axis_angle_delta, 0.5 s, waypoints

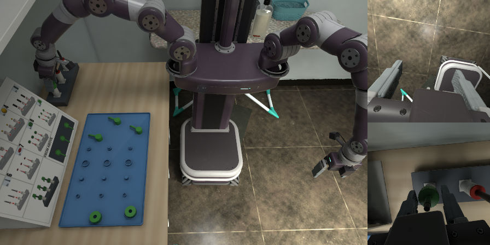R 114 -742 897, 4 -27 -96, -99 -14 0, 45. L 450 371 777, 0 0 -100, 0 -100 0, 94. Base. Camera 839 -182 1633, -59 0 -81, -1 100 1

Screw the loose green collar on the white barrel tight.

right position: -0.1 -0.2 0.0; rotation: 0.00 0.00 1.00 51.0
left position: 0.0 0.0 0.0; rotation: 0.92 0.39 -0.08 0.1
base: 0.0 0.0 0.0
